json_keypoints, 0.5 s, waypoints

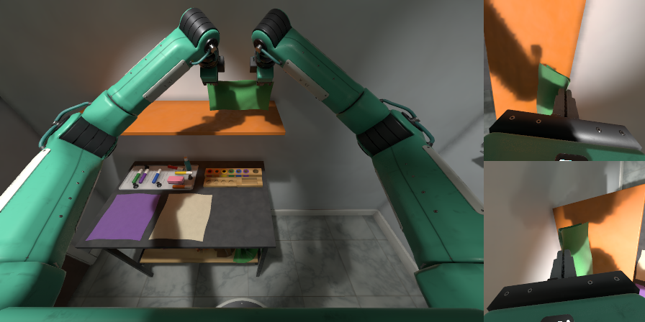R 775 -68 578, 70 0 -71, -71 -1 -70, 2. L 771 101 581, 70 0 -71, 71 0 70, 2. Base. Head 0 43. Camera 141 1 770, 73 0 -68, 0 -100 0
{"right": {"points": [690.6, -68.1, 664.2, 782.4, -68.2, 586.2, 766.6, -68.5, 570.7]}, "left": {"points": [686.6, 100.1, 665.9, 779.0, 100.5, 588.5, 763.2, 100.5, 572.9]}, "base": [0.0, 0.0, 0.000], "head": [0.002, 0.749]}

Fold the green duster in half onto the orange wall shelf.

{"right": {"points": [778.3, -68.0, 653.5, 870.0, -68.0, 575.4, 855.8, -68.2, 561.3]}, "left": {"points": [774.7, 98.1, 656.1, 867.0, 98.4, 578.7, 852.8, 98.4, 564.3]}, "base": [0.0, 0.3, 0.001], "head": [0.005, 0.749]}
